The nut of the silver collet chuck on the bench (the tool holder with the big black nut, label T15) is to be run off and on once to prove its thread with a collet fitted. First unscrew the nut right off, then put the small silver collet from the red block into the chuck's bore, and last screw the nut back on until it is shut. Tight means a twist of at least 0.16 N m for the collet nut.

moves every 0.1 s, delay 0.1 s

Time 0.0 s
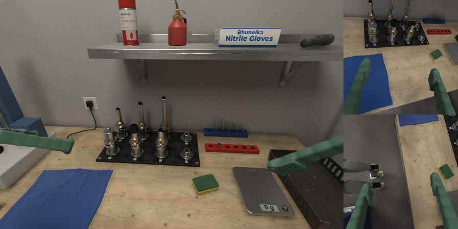C527 R539550280454587516508487599124e646504261 L428560331536567565591489460124e340506237

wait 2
L500500501
L499499503501500499500
L499498506502501497500e496509498
L498498508503501496500e496511497
L497497510504500496500e495513498
L497496513504500495500e494517499
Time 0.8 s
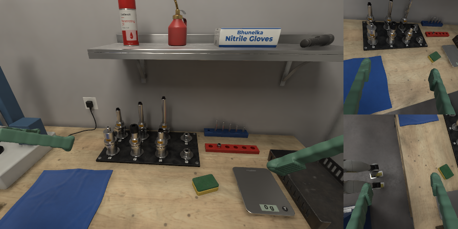C527 R539550280454587516508487599124e646504261 L428559333539564566591487459124e339509236

L496496515505501495500e493520498
L495496517506501494500e493523498
L494496519507500493500e492526498
L493498521508499493500e493528500
L492499523508499493500e493531501
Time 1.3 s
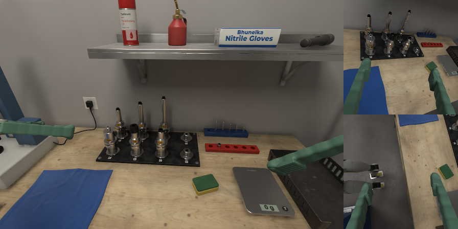C527 R539550280454587516508487599124e646504261 L426557342545553572589482457124e335519235

L491500524508499493500e494535503
L490501526509498493500e495538504
L490504526509497493500e496539505
Re500499499 L490507527509497494500e498540507
L492510528509496495500e500539509
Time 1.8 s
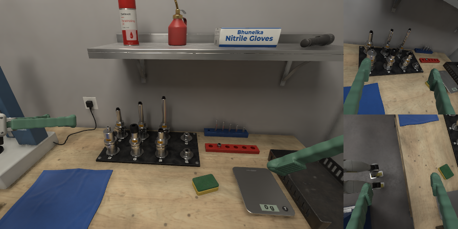C527 R539550280454587516508487599124e646504261 L421558355549536580587477457124e332537237

L493515529508496495500e503540512
L496516529508496496500e505538514
L498522528507495497500e507538515
L500522527506495498500e509535516
L504527525505495499500e511535518
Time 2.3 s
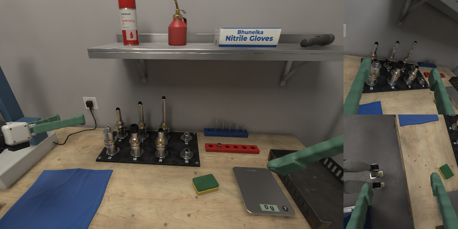C527 R539550280454587516508487599124e646504261 L418565370545520587588477459124e334558243

L509529524505495500500e513533520
L513530523504496501500e515531521
L515529521503496502500e516529521
L519530518502496502500e517527521
L522530516502497503500e518524522
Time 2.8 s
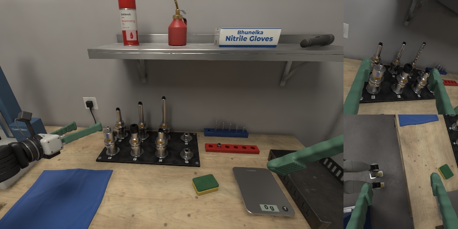C527 R539550280454587516508487599124e646504261 L423581383539514591591480464124e341575254

L523528514501498504500e519521521
L525528512501498505500e519519520
L525524510501499505500e518516519
L525523508501499505500e517514519
L524520506500499505500e516511517
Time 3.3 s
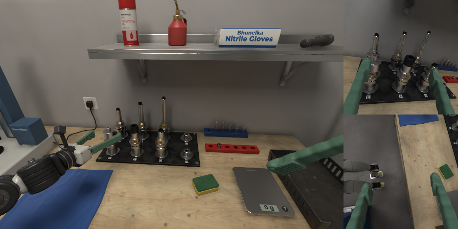C527 R539550280454587516508487599124e646504261 L435596390534514593594488467124e351586265

L522518505500500505500e515509515
L520515504501500505500e514507513
L517514502500500504500e512506512
L515509502500500503500e510504510
L512509501500500503500e508504507
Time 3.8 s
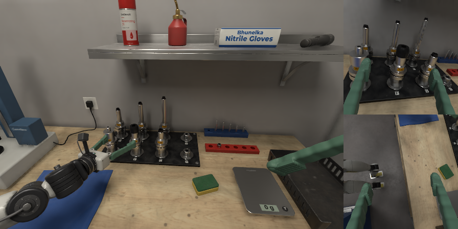C527 R539550280454587516508487599124e646504261 L447605393532516593595497468124e359590273

L508505501e505502505
L504503500500500501500
hold
hold
hold
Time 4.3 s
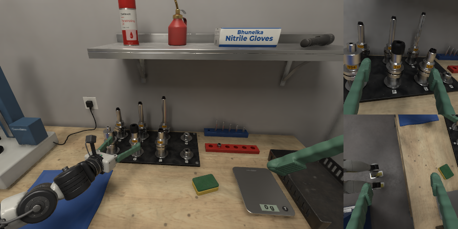C527 R539550280454587516508487599124e646504261 L450607393532517593595500468124e361591276

L500501505500500500460
L501503511500500500460
L503506522500500500460
L505509532500500500460
L507510538500500500464
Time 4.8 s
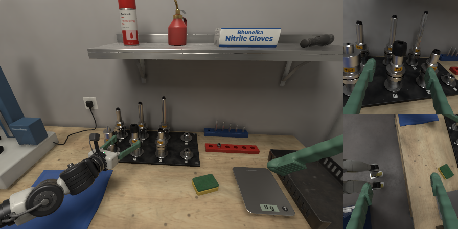C527 R539550280454587516508487599124e646504261 L451609398532517593595500468106e364592278

L509511539
L510508537
L510505532
L507502523
L505502513
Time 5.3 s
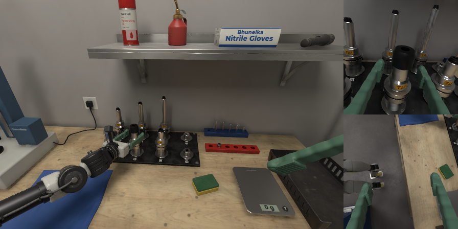C527 R539550280454587516508487599124e646504261 L456613419532517593595500467070e377595289

L503501506
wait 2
L500500500500500500460
L500500500500500500460
L500500500500500500460
hold
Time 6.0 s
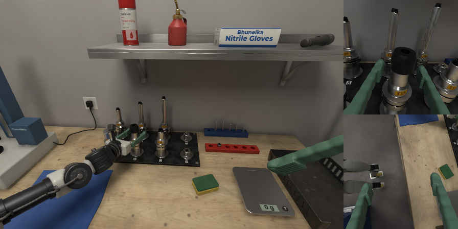C527 R539550280454587516508487599124e646504261 L457614421532517593595500467070e381595291

L500500500500500500460
L500500500500500500460
L500500500500500500464
hold
hold
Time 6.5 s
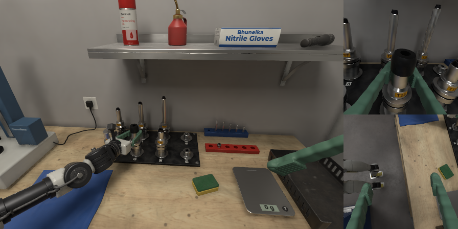C527 R539550280454587516508487599124e646504261 L457613422532517593594500467028e381594291

hold
L500498498
L500494498
L499485498
L498475498
L498466498
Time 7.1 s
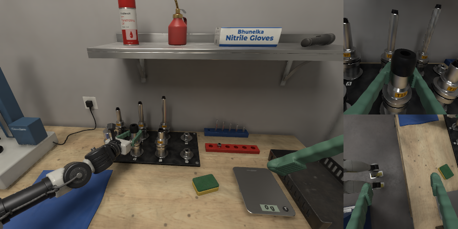C527 R539550280454587515508487599124e646504260 L457613421532517593595500467028e380594290

L499461498
L499465497
L500474498
L501486500
hold
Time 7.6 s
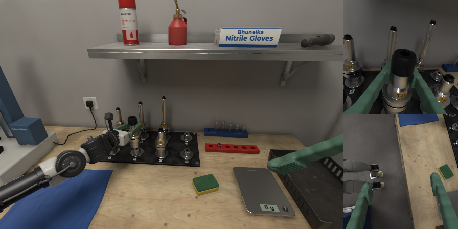C527 R539550280454587516508487599124e647504261 L457601421532518593595500468028e378589292

hold
hold
L500494497
hold
hold
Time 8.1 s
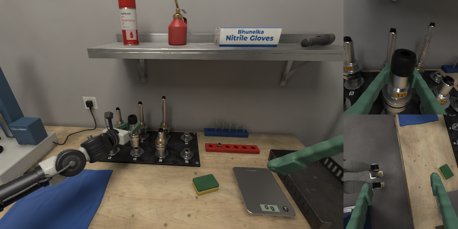C527 R539550280454587515508487599124e646504260 L457600421532517593595500467028e378589292

R498502503 L499495495
R495504508 L497494490
R491508516500501501500 L494494483
R487512525501501502500 L493494476
R482517535501501503500 L496495466500502500500
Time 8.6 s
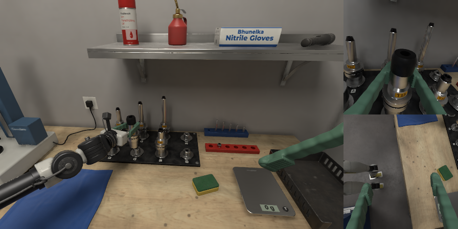C527 R537552284454587515508487599124e644505264 L455600417532517593595500468028e375589290

R478521542501502503500 L501495457500503500500
R477525544501503505500 L509498451501504500500e479499480
R478528542502504506500 L519501447501505500500e485502482
R480530540503505509500 L529504448500506500500e492507485
R481532538503506511466 L534503451500507500500e498509489
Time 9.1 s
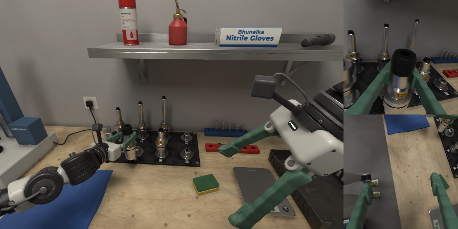C527 R527562303449584517512488599124e637514278 L456600398536517592593500464028e364589279

R482537534503508514500 L535503452500508500500e500510491
R483541530504509517500e514553499 L534503451500508499500e501511491
R487540521504510519500e520554489 L530503455500507499500e502511492
R491536513504510519500e522555482 L528502461500506500500e504511494
R494535509504510519500e520558478 L526503465500506500500e505512495
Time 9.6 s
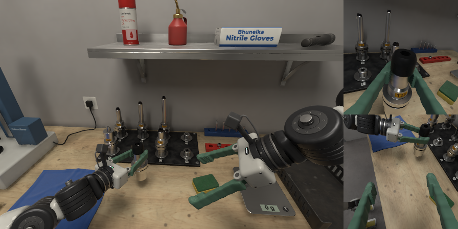C527 R516584323432568528529489595102e640538281 L474603370548518586588500452028e364595274

R495536508504509518500 L524503468500506500500e506512495
R495536507503509516500 L521503471500505500500e506511495
R494536507503508515500 L519502473501504500500e507510496
R492540508503508515500 L517507475500504500500
R491543508503507514500 L514512479500503500500
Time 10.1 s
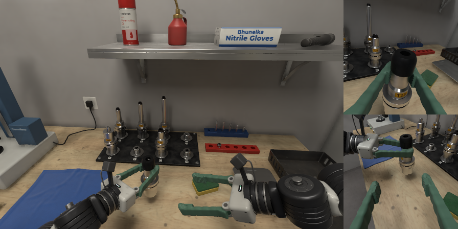C527 R512604328421544543546495589090e646567271 L485606355555517582583501444028e367602271

R490540508502505510500 L509516487
R490533507502504506500 L505520493
R492522505 L501517498499501500500
R494513503 L500510499
R497505501 L500505499
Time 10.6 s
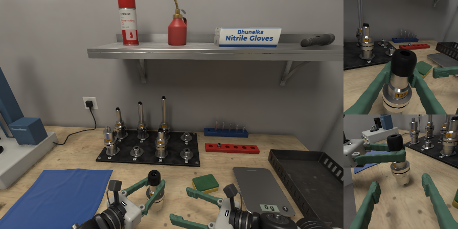C527 R507623332419531550553500585090e641588265 L490616349557517580581500442028e370608267

L500505498
hold
L500502498
hold
hold
L500505498500500500538
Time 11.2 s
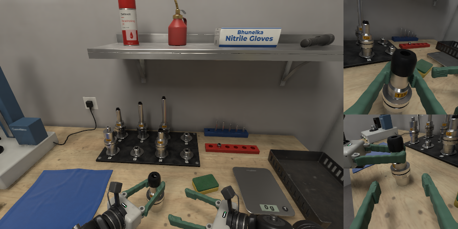C527 R507624333419531551553500585090e640589265 L489618350558517580581500441028e370608267

hold
hold
hold
hold
hold
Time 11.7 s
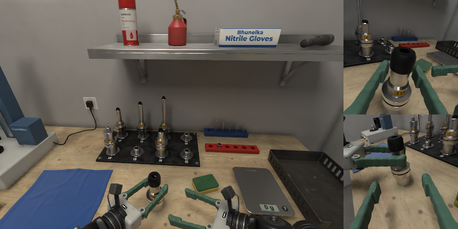C527 R507624333419531551553500585090e640589266 L489619350558517580581500441058e370609266

L500500500499500501500
L498498498496500503500
L496496496492500505500
L497496497490500507500
L499498499489500508500
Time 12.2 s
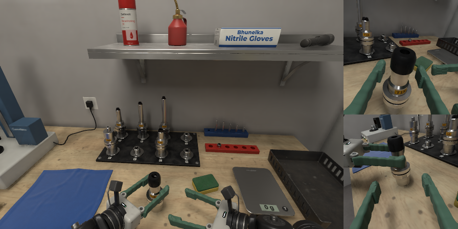C527 R507624333419531551553500585090e640589266 L489619349557524579581500441066e368606268

L500499499488500508500e496465533
L501498499489501508500e498458538
L499499500490501508500e501458537
L499500499491500507500e507459536
L499500499491500506500
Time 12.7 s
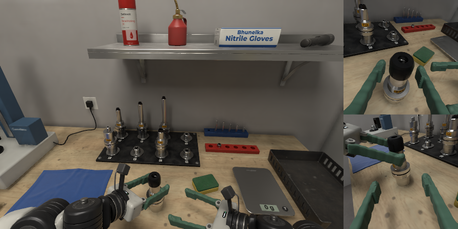C527 R507624333419531551553500585090e640589266 L489617348552545572581500441066e367590284

L499500500490500507500e517459536
L499500500489500508500e523453539
L499499500488500509500
L499500499486500510500
R498500501 L499499499484500511500e534457531
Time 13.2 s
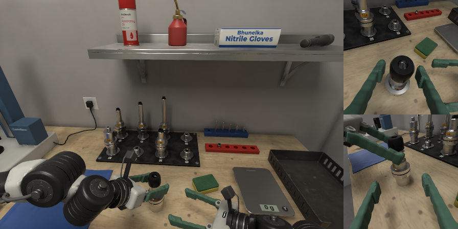C527 R507624333419531551553500585090e640589266 L488617348546562564581500441066e376569301

R494501504 L499498498481500514500e538447530
R488504508 L499498497479504516500e537439524
R482505513 L500496496479510517500e533436516
R479508514 L499496495481520518500e530436509
R478506514 L500494496485533518500e533433504
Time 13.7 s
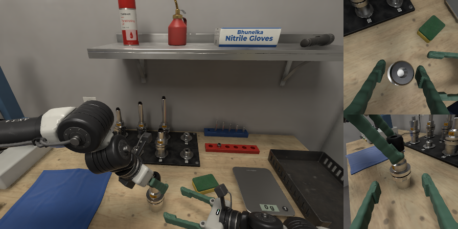C527 R503625335419531550553500585090e635591269 L487616347532585541579500438066e392542313

R479507512 L499495496487541517500e541436500
R479506512e480505514 L499493498490544518500e550450500
R480506513e481508516 L499493499494544518500e557465500
R480512510 L498501497497546516500e551476498
R479502516 L500493501500548510500
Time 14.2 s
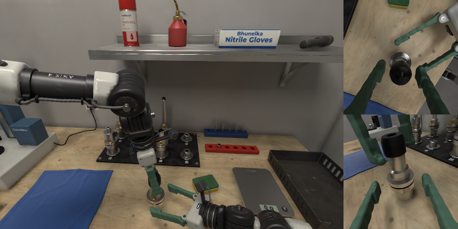C527 R490631343419531550553500585090e624595277 L486614346510599502516500401066e415515315

R481508510 L498499499501549506500
R486507507 L498501499501550503500
R493503505500500500460 L500500500500546501500
R497501502500500500460 L501500500500535500500
R500500500500500500460 L501500500500522500500
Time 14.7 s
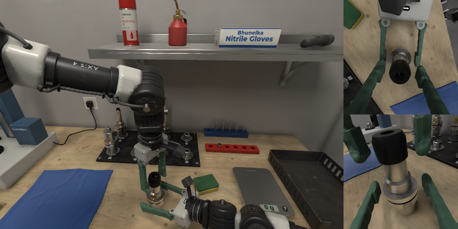C527 R482633349419531550553500585090e616598281 L486612346500600500433500425066e428505312

R500500500500500500460
R500500500500500500460 L500500500500502500500
R500500500500500500460
R500500500500500500490
R500500500500500500490
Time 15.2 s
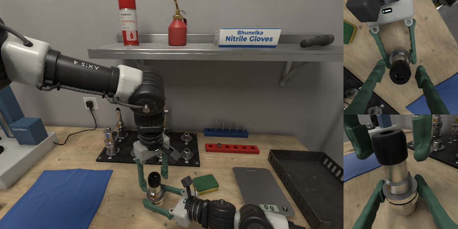C527 R482633349419531550553500585060e616598281 L486612346500600500420500440066e428504311

R500500500500500500490
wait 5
L499499501500500500460
L499499501500500500460
L500500501500500500460
L500500500500500500460
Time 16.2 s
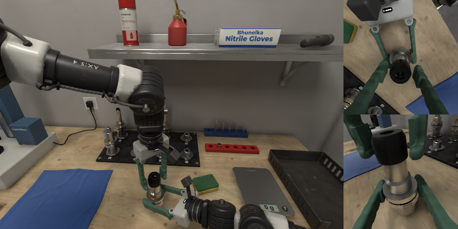C527 R482633349419531550553500585060e616598281 L486612346500600500420500440055e428504311

L500500500500500500460
L500500500500500500490
L500500500500497500490
L500500499500484500490e498500500
L500500499500469500500
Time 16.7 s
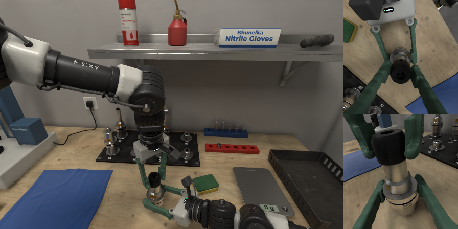C527 R482633349419531550552500585060e616597281 L486612346500600500422500437041e428504311

L500500499500457500500e492514506
L500500500500450499500
L500500500500448499500
L500500500500448500500
L500500500500449500500
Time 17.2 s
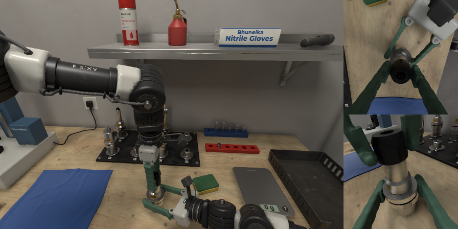C527 R482632348419531550553500585060e616597281 L486612346500600500494500400041e425510314

L500500500500449500500
L499500500500449500500
L499501501500449500500e496509503
L499501501500449500500
L499501501500449500500
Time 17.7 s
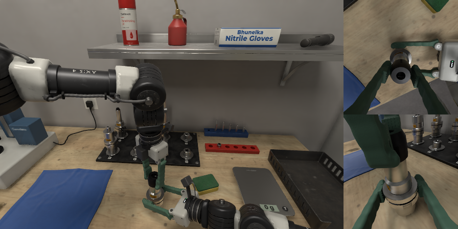C527 R482632349419531550553500585060e616597281 L486612346500600500571500430041e423516316

L499500501500450500500
L499501501500452500500
L499501501500454500500e499503501
L499501501500455501500
L499501501500455500500e500495499
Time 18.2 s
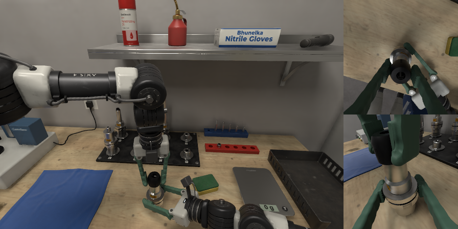C527 R482633349419531550553500585060e615598282 L486613346500600500598500520041e422521317

L498500501500455500500
L498500501500455500500e499499500
Re501502501 L499500501500456501500
L499500501500456501500e502497500
L499500500500454500500
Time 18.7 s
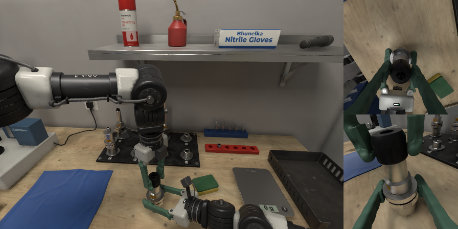C527 R482633349419531550553500585060e615597281 L486612346500600500551500586041e422521317

L498500500500452500500e498498500
L498500500500453500500e500495498
Re500500499 L498500500500455500500
L498500500500456500500e499503502
Re502504501 L498500499499456500500e501497499
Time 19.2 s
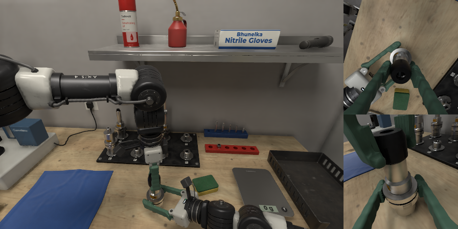C527 R482633349419530550553500585060e615597281 L486612347501600500469500595041e422521317

L498501499499456500500e502492498
Re500503500 L498501499500457501500e503488497
L498500499500461500514e503481494
L498500498499475501500e502486496
hold
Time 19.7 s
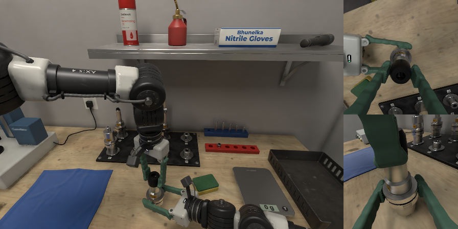C527 R482632349419531551553500585060e615597281 L486611346500600500413500548043e423515316

L500500500500499500500
L500501500500502500500
L501500500500515500500e505485495
L501500500500530500500
L500499500500542500500
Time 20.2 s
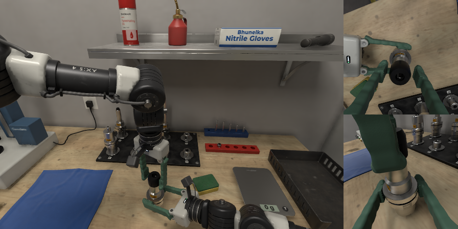C527 R482632349419531550553500585060e616598281 L486612346500600500415500553056e424512314

L499500500500548500500
L500500501500551500500
L500500500500551500500
L501500500500551500500e505488495
L500499500500551500500
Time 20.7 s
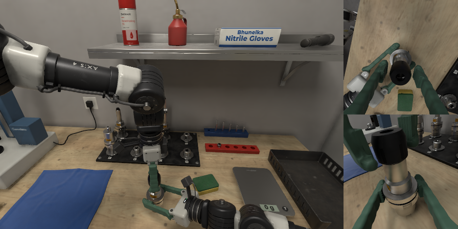C527 R482632349419530550553500585060e616598281 L486612346500600500494500600056e426507312

L500499500500552500500e506485493
L500500500500552499500
L500500500500553499500
L500500500500554500500e508487493
L500500500501554500500
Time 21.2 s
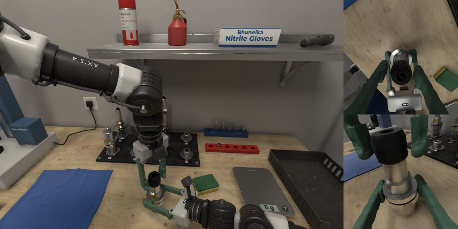C527 R482632349419530550553500585060e616598281 L486612346500600499579500561056e430500309

L500499500501553500500e509485491
L500500500500553500500
L500500500500553500500
L500500500500553500500e511488491
L500500500500554500500
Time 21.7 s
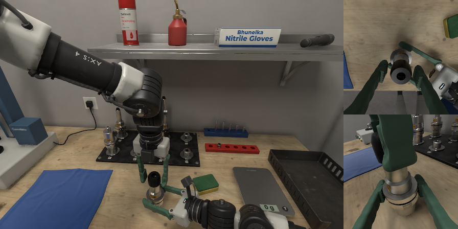C527 R482632349419530550553500585060e616598281 L486612346500600500594500467056e435493305

L500499500500554500500
L500500500500553499500
L500500500500553499500e513490491
L499500500500552500500e512492492
L500499500500551500500e505496496
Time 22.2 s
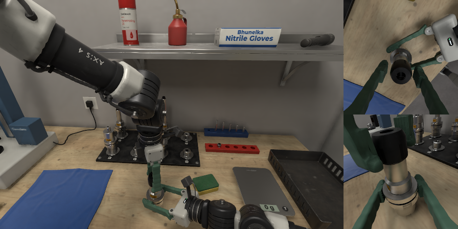C527 R482632349419530550553500585060e616598281 L486612346500600500524500403056e442488300

L500501500500549500500e500500500
L500500501500549500500e499500500
L500500500500548500500e498501501
L500500500500544500500e493504505
L500500500500537500500e489507508
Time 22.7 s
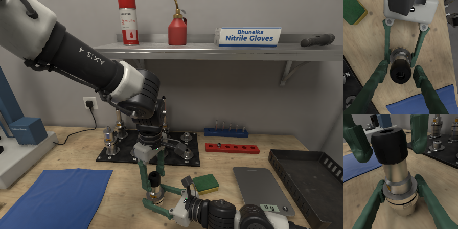C527 R482632349419530550553500585060e616598281 L486612346500600500439500421056e443487299

L500500500500522500500
hold
hold
L500500499500500500460
L500500500500500500460
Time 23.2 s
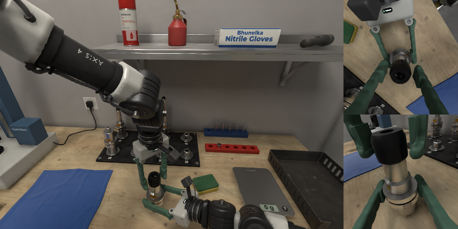C527 R482633349419530550553500585060e615598281 L486612346500600500420500440056e440489301

L500500500500500500460
L500500500
L500500500500500500460
L499500500500499500490
L499500499500499500490
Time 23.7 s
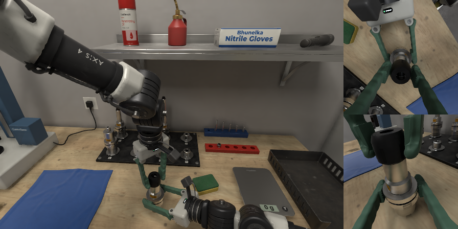C527 R482633349419530550553500585060e615598281 L486612346500600500420500440041e440489301

L499500499500500500490
hold
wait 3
L499500500500484500500e490509507
L499500500500467500500
L499500500499455500500
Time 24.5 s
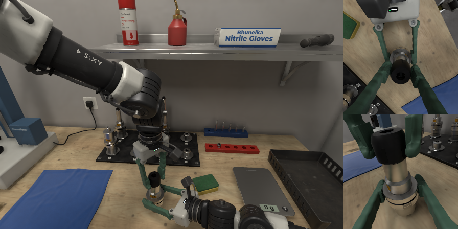C527 R482632349419530550553500585060e615598281 L486612346500600500425500434041e438490302

L499500499499449500500
L499500499500446500500
L499500500500446500500e491512508
L499500500500446500500
L499500500500447500500
